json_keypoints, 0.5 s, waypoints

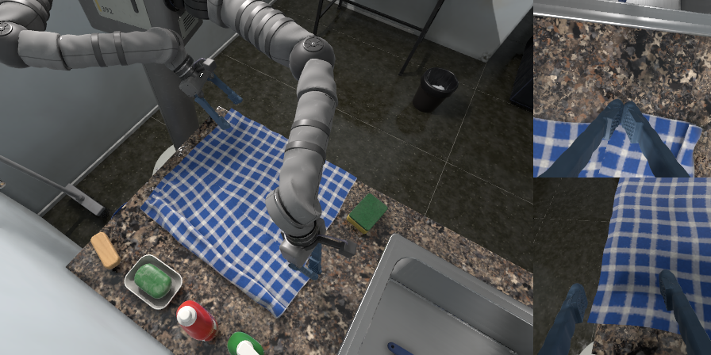R 193 365 58, -4 67 -74, 100 7 0, 90. L 551 732 56, 13 35 -93, 96 -27 3, 0. Camera 744 660 774, -46 -14 -87, -36 93 4
{"right": {"points": [198.3, 284.6, 147.1, 138.0, 361.0, 57.8, 248.0, 368.7, 58.2]}, "left": {"points": [535.3, 690.6, 167.2, 560.9, 729.7, 56.2, 541.7, 735.2, 55.5]}}

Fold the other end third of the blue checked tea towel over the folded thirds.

{"right": {"points": [198.3, 284.5, 147.1, 138.0, 360.9, 57.8, 248.0, 368.6, 58.2]}, "left": {"points": [541.0, 696.0, 126.9, 571.6, 733.1, 16.5, 552.1, 739.4, 15.1]}}
